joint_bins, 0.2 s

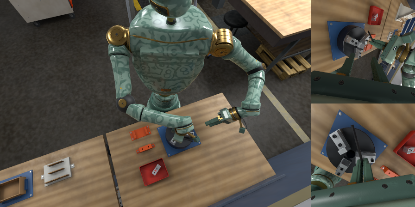R joints 68 -3 -83 76 100 -112 -137, 409 82 146, 0 0 -100, 95 -32 0, 4. L joints -5 56 1 123 118 -80 -119, 352 241 224, 20 -74 -64, 17 -62 77, 42. Torso joints 431. Base. Camera 649 -25 1029, -45 -4 -89, -6 100 -1

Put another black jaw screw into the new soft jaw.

127 128 128 128 127 128 126 0 128 128 128 128 128 128 128 97 128 128 128 128
